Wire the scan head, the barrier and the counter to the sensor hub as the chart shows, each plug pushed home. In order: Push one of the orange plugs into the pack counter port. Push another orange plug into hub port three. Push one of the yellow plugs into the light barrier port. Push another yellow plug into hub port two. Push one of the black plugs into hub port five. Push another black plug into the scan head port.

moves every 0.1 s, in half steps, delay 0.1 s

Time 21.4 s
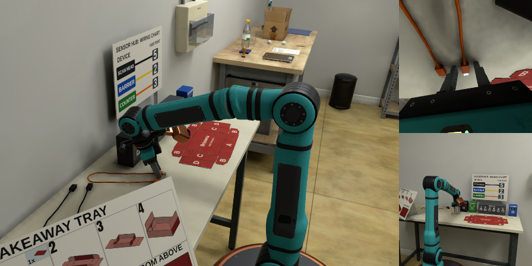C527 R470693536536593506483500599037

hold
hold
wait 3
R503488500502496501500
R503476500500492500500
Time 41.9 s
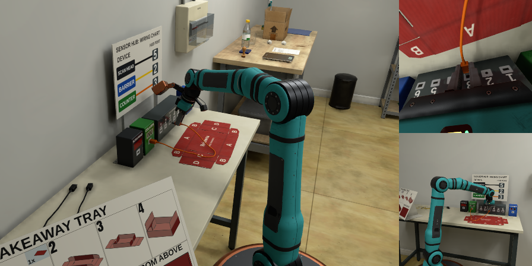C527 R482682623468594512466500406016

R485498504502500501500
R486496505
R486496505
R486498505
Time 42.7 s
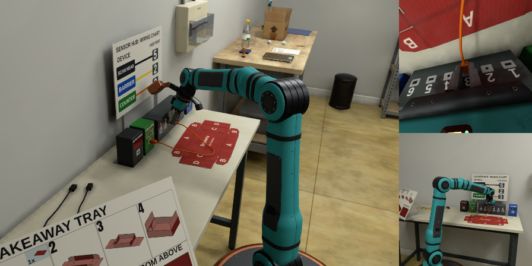C527 R478682624469594512466500406016

R486498505
R488498506502500504500
R495500504
R502500501
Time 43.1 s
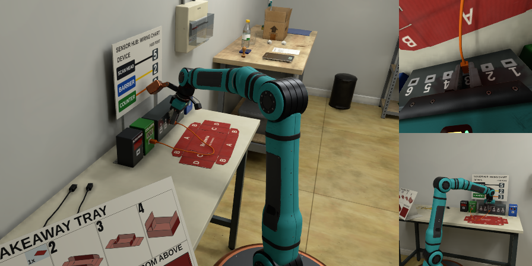C527 R477682625470595511466500406016

R503500500
hold
hold
R501498498502500501518
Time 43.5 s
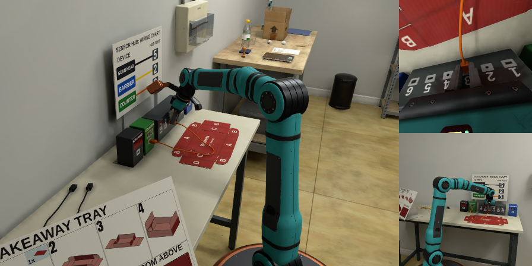C527 R477682625468594512466500406016

hold
hold
R503496500
hold
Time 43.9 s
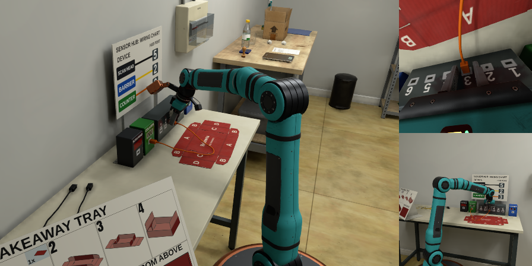C527 R477682625468594512466501406034

hold
R510490497
R519478494500504500500
R537458488499506502500
R550442480499510502500
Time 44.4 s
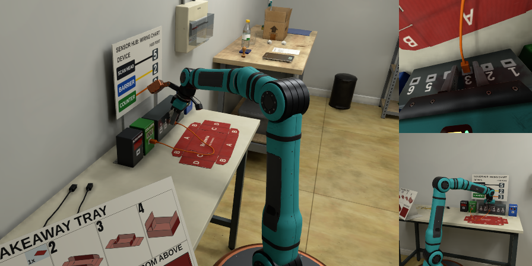C527 R478681624468594513465501406034

R558430466500514503500
R551428448502520501500
R523444420502524501500
R490464397502528501500
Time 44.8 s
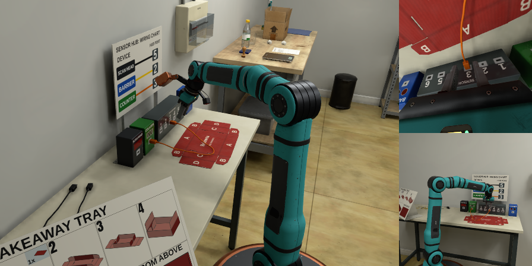C527 R487670619468593515458500409034

R462486381502528501500
R451496378502530501500
R447500378500528500500
R445500376500528503500
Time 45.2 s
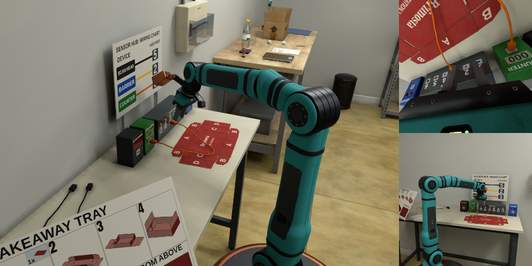C527 R482666600470593522443501418034

R445498376500528503500
R445500376500528503500
R447498378500528503500
R446502379499528502500
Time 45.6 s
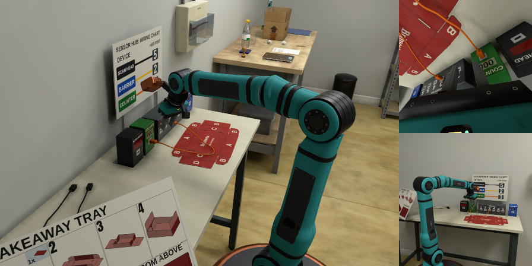C527 R472666578474593527429501430034

R447500378500530503500
R445500376500530503500
R445500376500528503500
R444502378500528500500
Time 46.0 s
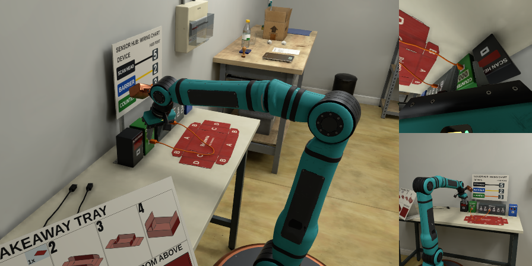C527 R462666557479592533417501444034

R444502378500528500500
R445502376500528500500
R445500376499528502500
R445500376499528502500
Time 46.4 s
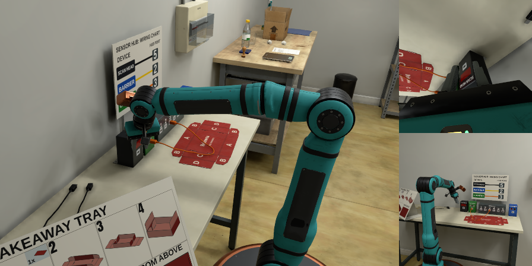C527 R451667535484592537409501459034

R444502378499530502500
R445500376500530500500
R445502376500530500500
R445500376500528500500
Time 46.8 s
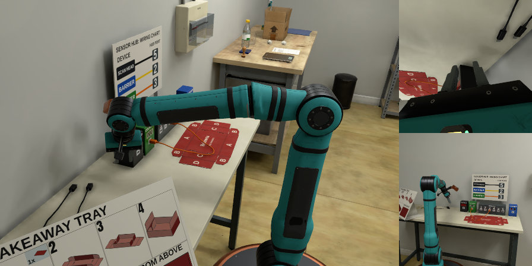C527 R441667513490591540403500476034

R444502378500528500500
R444502378498528499500
R442502377498530499500
R445502376498530499500
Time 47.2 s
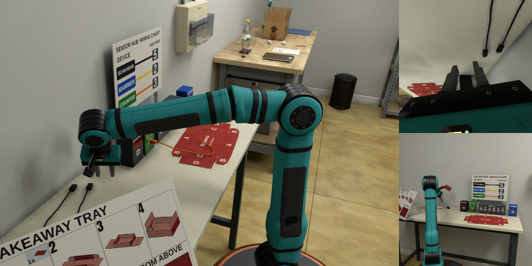C527 R431668491497591542400500494034

R444504378500530500500
R444510381501530498500
R442528391501532498500
R441546406501532498500
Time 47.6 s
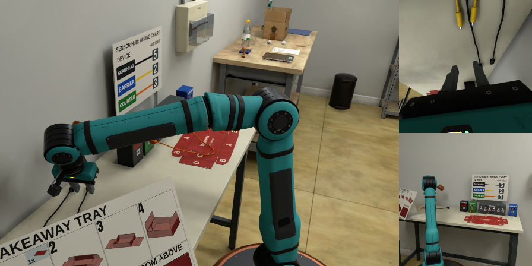C527 R420669470505590543401499513034

R448564433498530499500
R457572460498526499500
R475562484498520499500
R485544494500512500500
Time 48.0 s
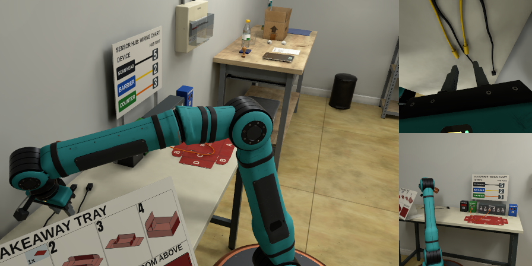C527 R410679456513590541405500531034

R494520501500506500500
hold
hold
hold
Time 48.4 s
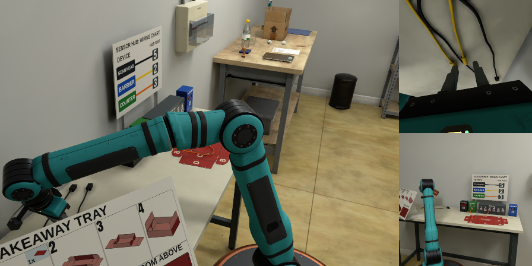C527 R408685456516590541407500536034

R508500499502496501500
R518504499503494500493
R534508501506486499500
R548512503507482498497
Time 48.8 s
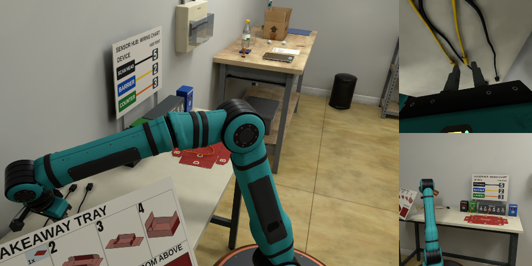C527 R411686456515589542406500533027

R549518504508480499500
R544524505508484499500
R526528505506490499500
R515524504
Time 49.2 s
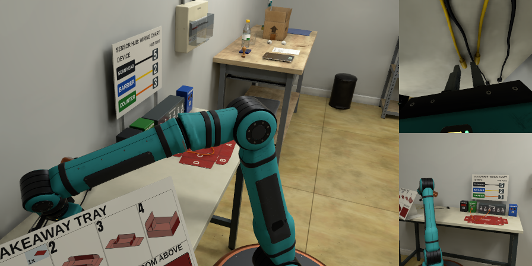C527 R417690457511587548403500523024

R506514502500498500500
hold
hold
R502500501498500499476
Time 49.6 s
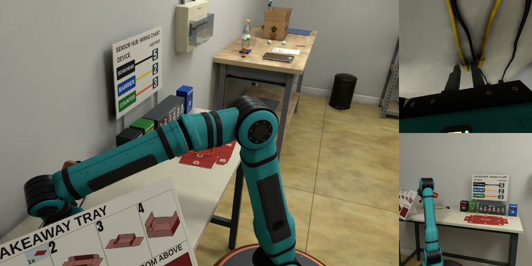C527 R418692457510587548402499522024

hold
hold
hold
hold
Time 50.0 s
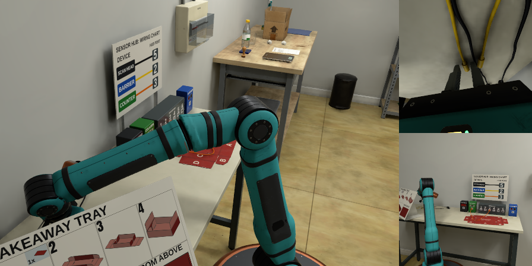C527 R418692457511587548402500522024

hold
hold
hold
hold
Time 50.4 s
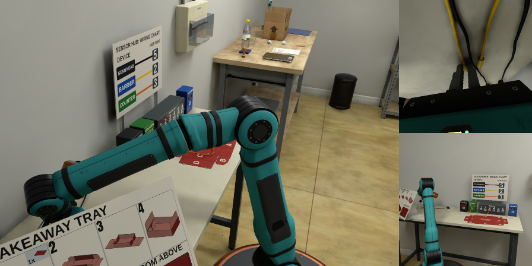C527 R418692457510587548402500522012

R504490501500498500500
R504476501500494500500
R504448501500486500500
R508424503500478500500
R520412520500472500500
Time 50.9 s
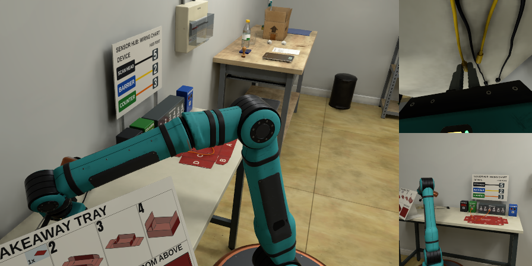C527 R418687457508587548401500517012

R538412543502470501500
R557430570502472501500
R572452587500476500500
R581474598500480500500
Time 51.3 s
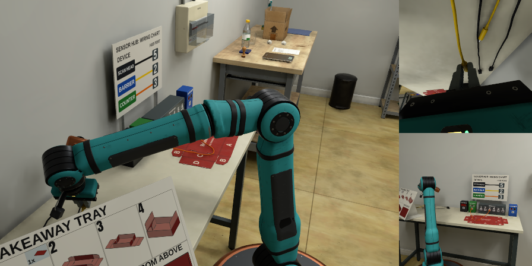C527 R427673468499587549400500497012

R585484604500482500500
R586488605502484501500
R588490606502484501500
R588490603502484501500
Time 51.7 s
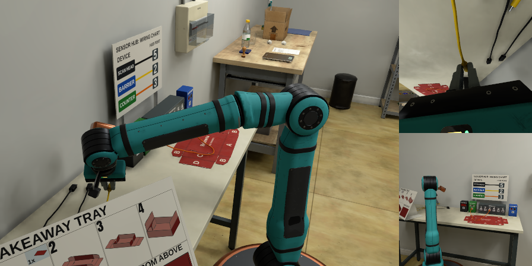C527 R442671486494587548401500487012

R588490603500484500500
R586490605500484500500
R586490605500484500500
R586490605502484501500
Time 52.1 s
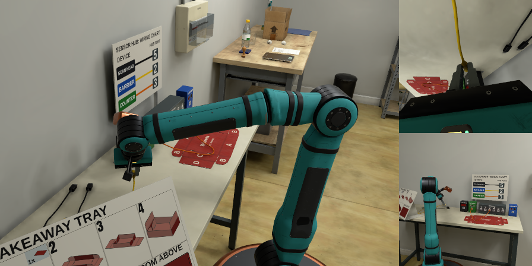C527 R455670502489588547403500478012

R586490605502484501500
R586490605502484501500
R586490605502484501500
R586490605502484501500
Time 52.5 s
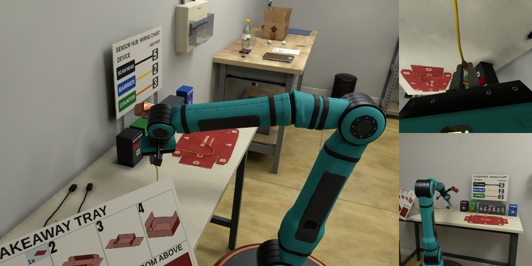C527 R470669521484588546405500468012

R585490606503484500500
R580492607501486498500
R576492609501486498500
R567494610502486501500
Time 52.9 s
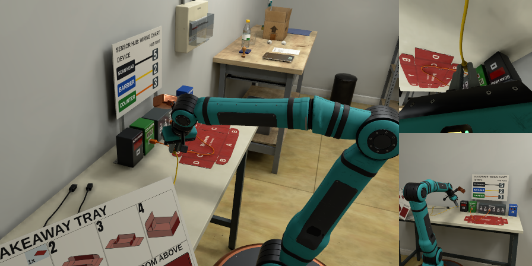C527 R485667539480588544409500459012

R562496611502484501500
R554498615502484501500
R547500620501484498500
R541500626501484498500
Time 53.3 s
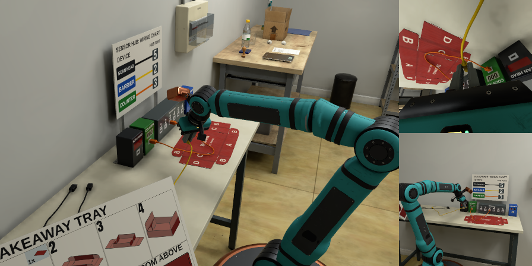C527 R496667558475587542414499450012

R534504631501484498500
R529504634502484501500
R521506638502484501500
R517506638502484501500
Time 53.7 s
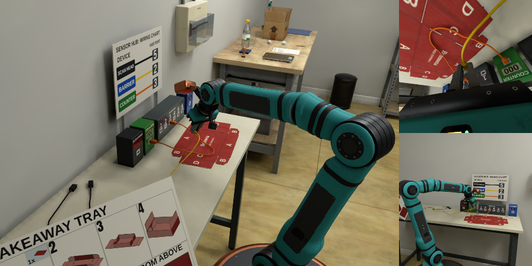C527 R502668584470587539420500440012

R514508638501484498500
R514508638501484498500
R515508636500484500500
R515508636500484500500
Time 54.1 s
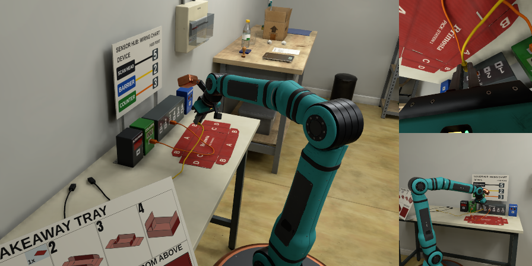C527 R504669605468588536426500433012

R516508635502484501500
R516508635502482501500
R516506635502482501500
R515506634500484500500
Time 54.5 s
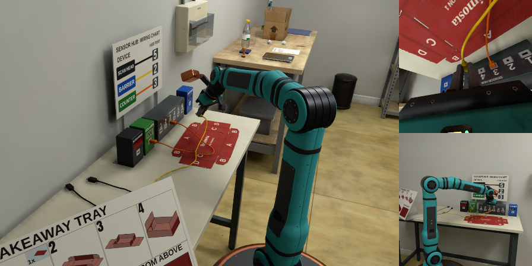C527 R507671629464587532434500425012

R515506634501484498500
R514508631501484498500
R514508631502482501500
R508512626502480501500
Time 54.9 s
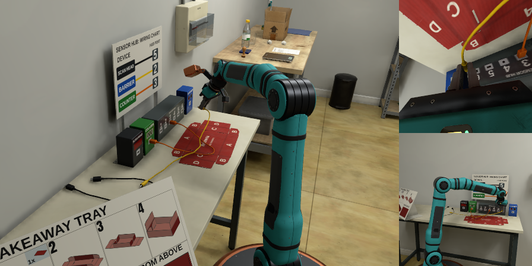C527 R510673653461588528442500419012

R502516621502478501500
R489522604500474500500
R478530583500470500500
R471530556500472500500
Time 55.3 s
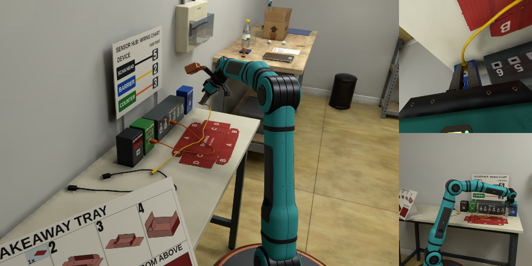C527 R510676674457588522454500411012

R472524531502478501500
R480514510502488501500
hold
R497500498500498500500
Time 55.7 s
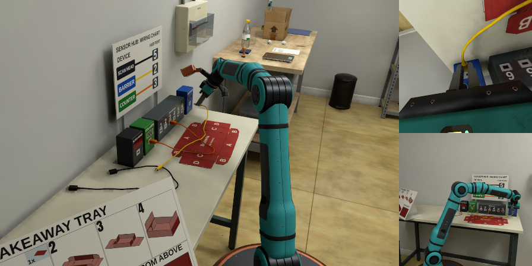C527 R505681680455587517465500406012

hold
hold
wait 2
R500496497
R499496494
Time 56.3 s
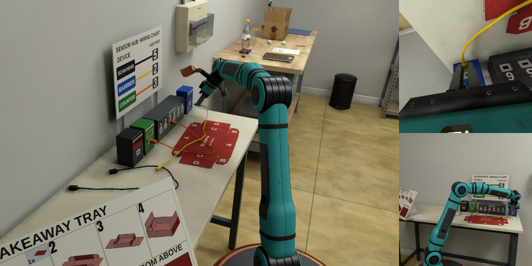C527 R505681680454587517466500406012

hold
hold
R500496497
hold
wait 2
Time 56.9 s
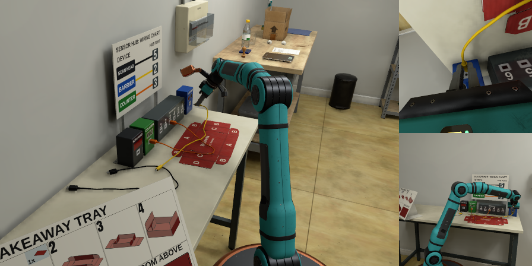C527 R505681679455588517466500406012

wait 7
R495498504
R490498507
R486500512
R486500512
R487498510
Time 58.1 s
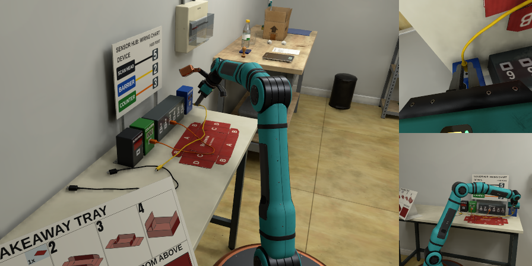C527 R503681680455588516466500406012

R485498506
R484496505
R482496504
R484496505
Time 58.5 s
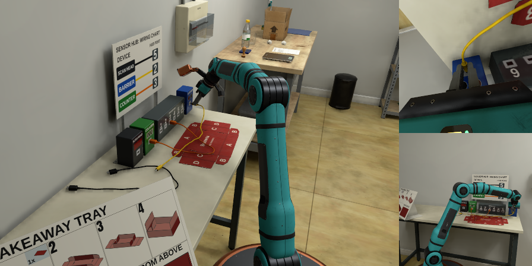C527 R500681682455588516466500406012

R482498504
R479498504
R478498506
R481498506
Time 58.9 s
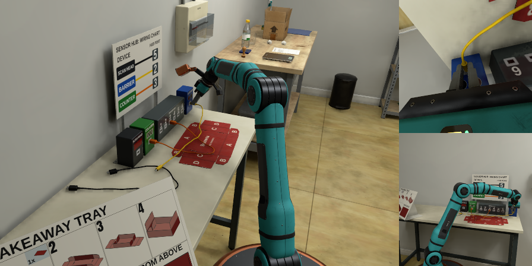C527 R498681683455588516466500406012

hold
R492498501
R498498499
R501498498
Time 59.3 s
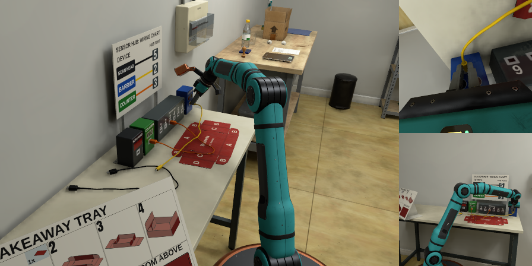C527 R498681683456588515466500406012

hold
R500498497
hold
hold
R500496497500500500523
